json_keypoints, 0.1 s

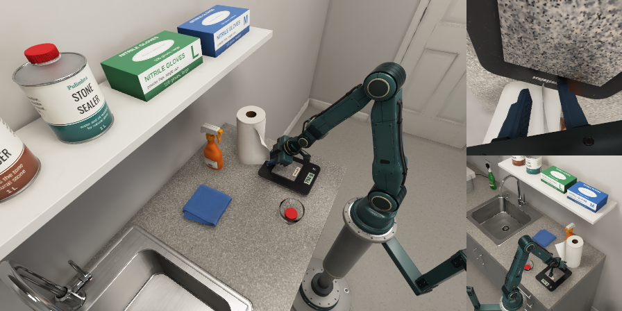R 261 -333 40, 41 -43 -80, 35 89 -29, 34. Camera 546 331 819, -13 -67 -73, -97 23 -4
{"arm": {"points": [211.3, -281.7, 136.6, 251.3, -357.0, 48.0, 270.2, -309.4, 32.2]}}

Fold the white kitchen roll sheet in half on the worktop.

{"arm": {"points": [215.5, -282.4, 134.7, 261.5, -342.9, 41.3, 268.6, -325.0, 35.4]}}
